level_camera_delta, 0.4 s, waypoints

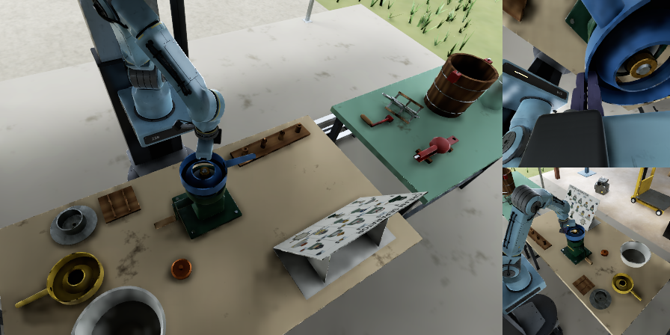R -72 733 598, 0 100 0, -4 0 -100, 2. Base. Camera 973, 7 80 59, 100 -9 0

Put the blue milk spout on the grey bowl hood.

R500519500499500500498 B500500500
